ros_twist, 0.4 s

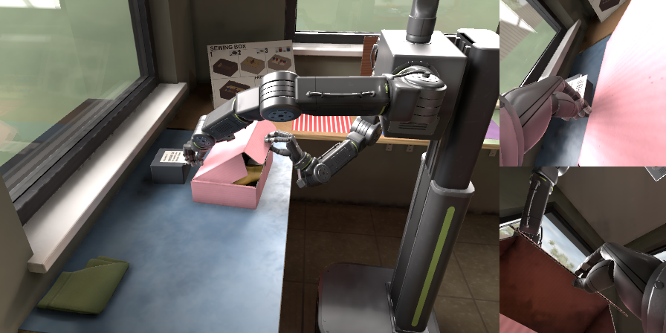R 437 -8 163, 99 -4 11, -11 0 99, 5, tips 13 28 105, 18 44 106, 3 46 107, -10 44 101, -23 41 92. L 650 46 96, 6 -7 -100, -63 77 -9, 0, tips 11 -56 95, 17 -36 103, 3 -39 102, -10 -42 102, -23 -44 91. Base. Camera 295 1093 753, 15 -84 -52, -98 -17 -1

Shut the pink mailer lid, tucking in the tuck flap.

right_twist: {linear: {x: 0.009, y: -0.001, z: -0.006}, angular: {x: 0.00, y: 0.03, z: 0.00}}
right_gripper: {position: 0.000}
right_thumb: {thumb_x: -0.002, thumb_y: -0.001, thumb_z: 0.000}
right_index: {index_x: 0.000, index_y: 0.004, index_z: 0.002}
right_middle: {middle_x: 0.000, middle_y: 0.000, middle_z: 0.000}
right_ring: {ring_x: 0.000, ring_y: 0.002, ring_z: 0.003}
right_little: {little_x: 0.000, little_y: 0.000, little_z: 0.000}
left_twist: {linear: {x: 0.000, y: 0.000, z: 0.000}, angular: {x: 0.00, y: 0.00, z: 0.00}}
left_gripper: {position: 0.000}
left_thumb: {thumb_x: 0.000, thumb_y: 0.000, thumb_z: 0.000}
left_index: {index_x: 0.000, index_y: 0.000, index_z: 0.000}
left_middle: {middle_x: 0.000, middle_y: 0.000, middle_z: 0.000}
left_ring: {ring_x: 0.000, ring_y: 0.000, ring_z: 0.000}
left_little: {little_x: 0.000, little_y: 0.000, little_z: 0.000}
cmd_vel: {linear: {x: 0.000, y: 0.000}, angular: {z: 0.000}}
